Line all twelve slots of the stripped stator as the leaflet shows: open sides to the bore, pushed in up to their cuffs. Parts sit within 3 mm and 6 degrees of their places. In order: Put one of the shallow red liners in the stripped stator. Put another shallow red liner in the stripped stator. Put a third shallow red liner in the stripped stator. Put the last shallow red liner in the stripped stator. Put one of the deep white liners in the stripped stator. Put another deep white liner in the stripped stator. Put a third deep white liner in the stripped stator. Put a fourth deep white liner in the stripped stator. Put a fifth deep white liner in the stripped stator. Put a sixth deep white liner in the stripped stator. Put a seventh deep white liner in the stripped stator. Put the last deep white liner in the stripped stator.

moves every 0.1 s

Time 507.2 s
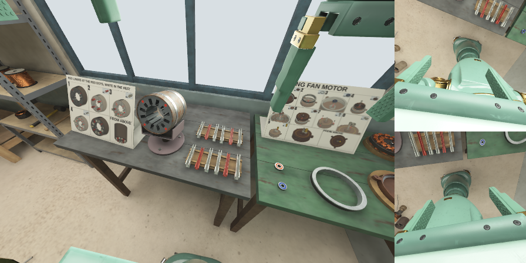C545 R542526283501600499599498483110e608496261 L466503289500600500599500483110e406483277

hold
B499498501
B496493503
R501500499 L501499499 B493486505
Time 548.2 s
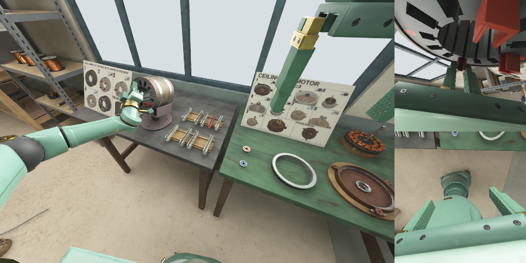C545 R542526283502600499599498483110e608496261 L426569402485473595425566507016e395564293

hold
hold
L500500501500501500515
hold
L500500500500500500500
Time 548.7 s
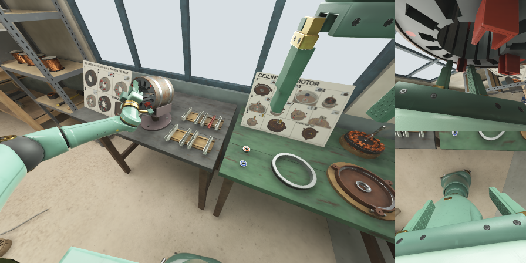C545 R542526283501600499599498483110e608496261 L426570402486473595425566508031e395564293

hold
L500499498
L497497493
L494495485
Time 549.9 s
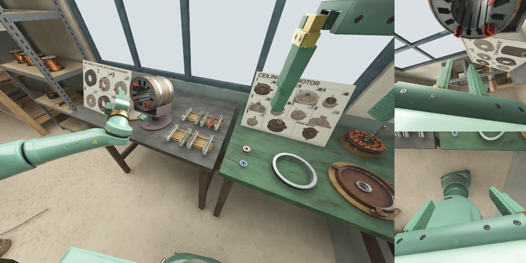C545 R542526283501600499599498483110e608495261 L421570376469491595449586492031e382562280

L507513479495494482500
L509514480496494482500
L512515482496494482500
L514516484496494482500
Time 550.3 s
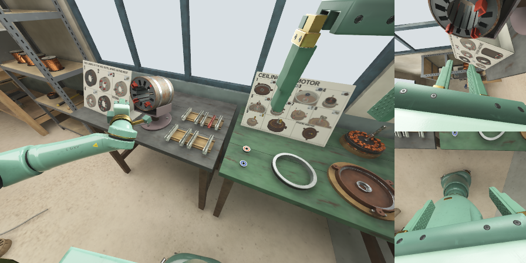C545 R542526283501600499599498483110e608495261 L423575368462504592471594484031e383567280

L517517487496494482500
L519518489496495482500
L522518491496496482500e518519506
L524518493496496482500e521519507
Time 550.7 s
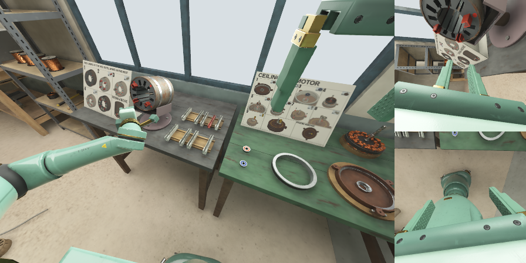C545 R542526283501600499599498483110e608495261 L431584362459523588501597476031e390576281

L527519496495496482500e524521507
L529519498495496482500e526522507
L531519499496496482500e528521507
L532518501496497482500
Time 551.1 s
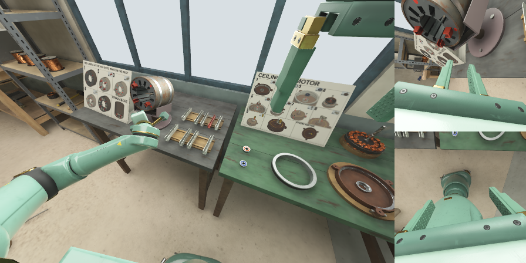C545 R542526283502600499599498483110e608495261 L443592361462539584528591470031e401585284

L535518503496497482500
L537518505496497482500
L538517507496498482500
L538516509496499482500
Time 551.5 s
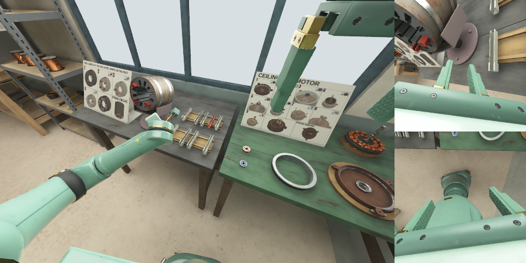C545 R542526283502600499599498483110e608495261 L456600363469552580549581467031e414592287

L539516510496499482500e526503509
L539515512496498482500e526501510
L541514514496499482500e526500510
L541514514496500482500e525499509
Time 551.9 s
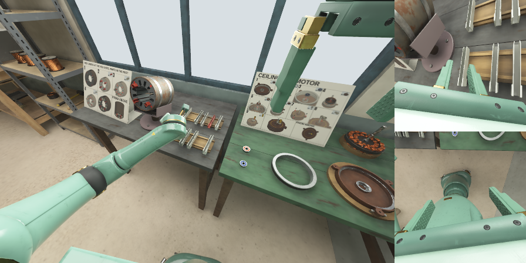C545 R542526283502600499599498483110e608495261 L475608369484564575571560464031e426593291

L540512514496500482500e524497509
L540511514496500482500e523496508
L540510515496500482500e523495508
L539509515495500482500e522494508
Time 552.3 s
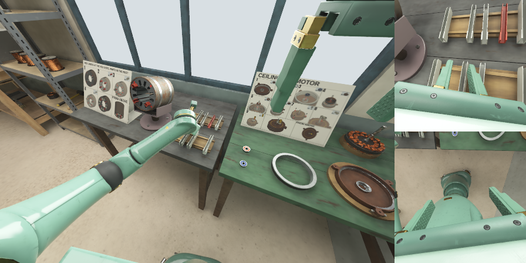C545 R542526283502600499599498483110e608495261 L490613374499571571583540462031e436591294

L538508515495500482500e521493508
L537507515495500481500
L537506514495500483500
L537504513495501485500
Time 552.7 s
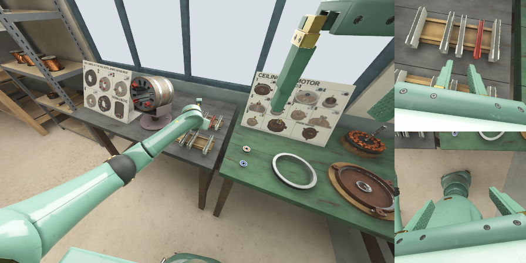C545 R542526283502600499599498483110e608495261 L508618381519574564591511460031e447588297

L530501509497501490500
L520500506498500495500
L509499503500500498500
hold
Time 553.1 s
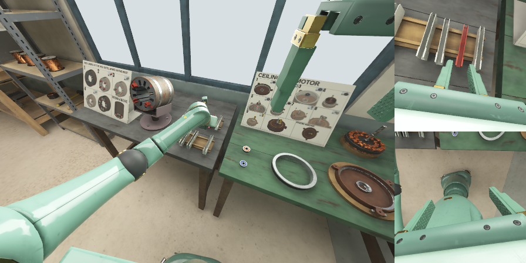C545 R542526283501600499599498483110e608495261 L518619384526575561592501460031e454584299

hold
hold
L501503502
L502508504
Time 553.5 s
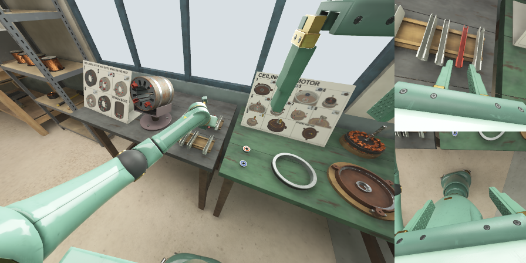C545 R542526283501600499599498483110e608495261 L518619384526574561592501460031e454585299

L502513506500501500500
L502516507
L502516505
L501515502
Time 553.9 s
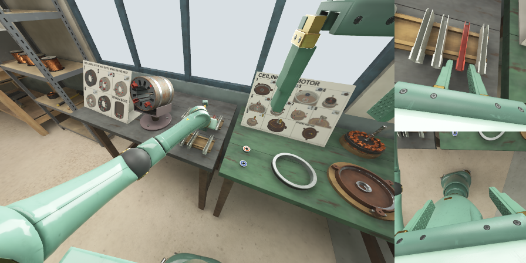C545 R542526283501600499599498483110e608495261 L519625387527575561591501459031e457583299

L500510501
L500506500
hold
hold
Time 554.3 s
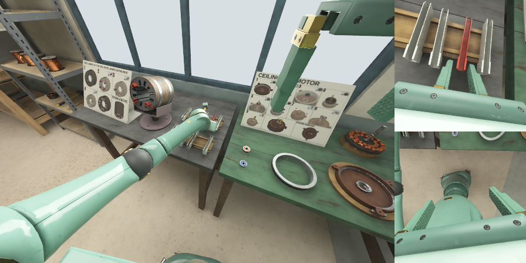C545 R542526283501600499599498483110e608495261 L519629387527574561591501459031e458583299

L500499500500500500470
hold
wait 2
L500499499
hold
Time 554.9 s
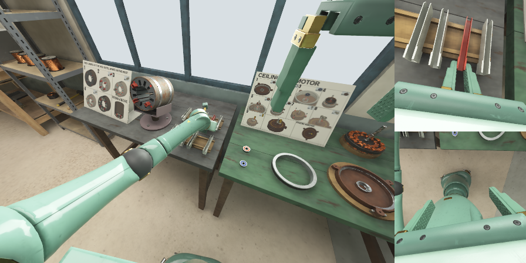C545 R542526283501600499599498483110e608495261 L519629387527574561591501459015e458583299

hold
hold
L497492493499500497500
L494484485497500494500
L491479478494500489500
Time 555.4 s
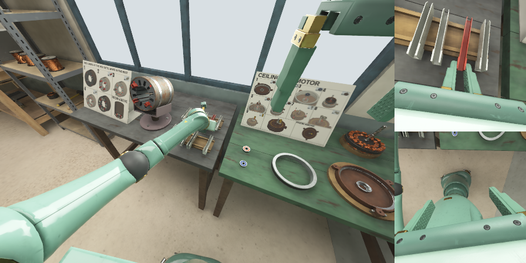C545 R542526283501600499599499483110e608495261 L518626384530574560591496459015e454586298

L489477475492500485500e468514492
L488477473491500483500
L488479473490500483500
L488479473489500483500
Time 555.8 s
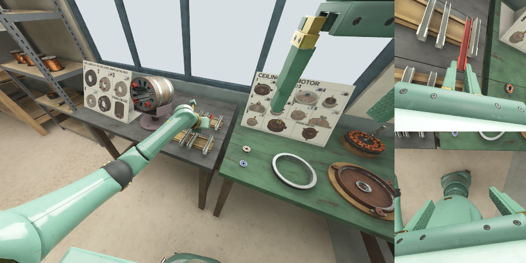C545 R542526283501600499599499483110e608496261 L513617374546572551588471462015e441592294

L486478473489500483500
L484477472489499484500
L482477471488499484500
L481476472488499483500
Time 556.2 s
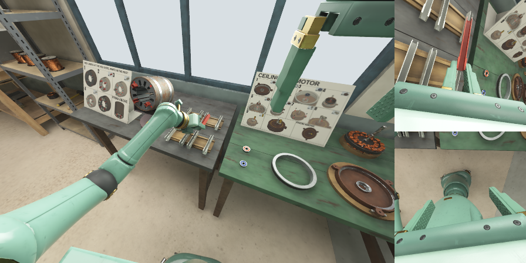C545 R542526283501600499599499483110e608496261 L507608362562567541579446470015e429596289

L479476473488499483500
L477476474489499483500
L475476475489499484500
L474475477488498483500
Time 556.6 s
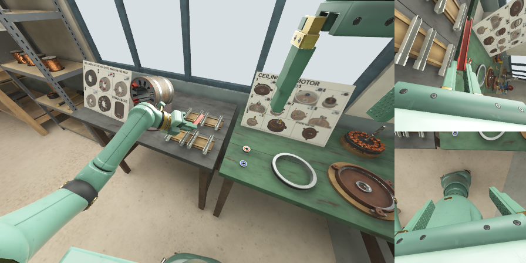C545 R542526283501600499599499483110e608496261 L499599352574558534566427480015e416597282

L473475480488498483500
L471475482489498484500
L469475484489497484500
L468476486489497483500e477499478
